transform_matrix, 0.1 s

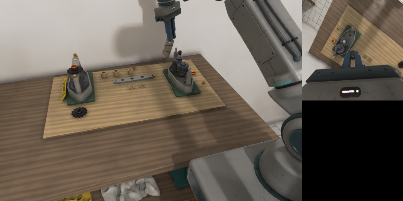R 653 103 247, -17 -14 -98, -62 79 0, 11. Base. Camera -132 403 613, 74 -20 -64, -27 -96 -1
matrix: -0.769 -0.616 -0.169 0.653 -0.601 0.788 -0.137 0.103 0.218 -0.004 -0.976 0.247; gripper: 0.011
base: 0.000 0.000 0.000

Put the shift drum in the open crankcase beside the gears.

matrix: -0.939 -0.310 -0.149 0.642 -0.306 0.951 -0.047 0.094 0.156 0.001 -0.988 0.250; gripper: 0.000
